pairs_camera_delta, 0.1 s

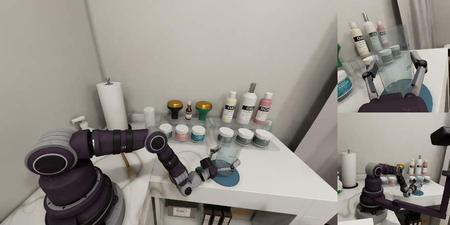R 210 153 432, 86 -40 33, 48 39 -79, 66. Camera 418, 0 -90 -44

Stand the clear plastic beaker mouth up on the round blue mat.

position x=+0 y=+14 z=+6 rotation rx=+0.2 ry=+0.5 rz=-0.6 grip=-10
